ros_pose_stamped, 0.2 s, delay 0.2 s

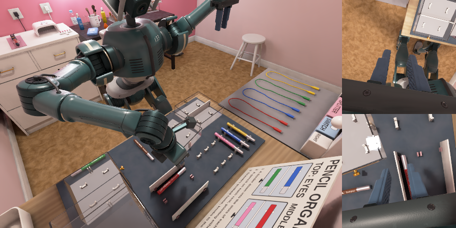R 536 -194 112, 0 34 -94, 100 1 1, 28. L 323 235 355, 0 0 -100, 0 -100 0, 28. Base. Camera 761 -393 599, -56 45 -70, 65 76 -3
right_pose: {position: {x: 0.5356, y: -0.1936, z: 0.1125}, orientation: {x: -0.691, y: -0.701, z: -0.125, w: 0.123}}
right_gripper: {position: 0.0279}
left_pose: {position: {x: 0.3230, y: 0.2351, z: 0.3547}, orientation: {x: 1.000, y: 0.000, z: -0.001, w: 0.002}}
left_gripper: {position: 0.0285}
base: {forward: 0.0000, left: 0.0000, turn_left: 0.000}

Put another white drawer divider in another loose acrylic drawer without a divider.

right_pose: {position: {x: 0.5316, y: -0.2189, z: 0.0854}, orientation: {x: -0.691, y: -0.701, z: -0.124, w: 0.122}}
left_pose: {position: {x: 0.3230, y: 0.2351, z: 0.3546}, orientation: {x: 1.000, y: 0.000, z: -0.001, w: 0.002}}
base: {forward: -0.0002, left: 0.0000, turn_left: 0.000}
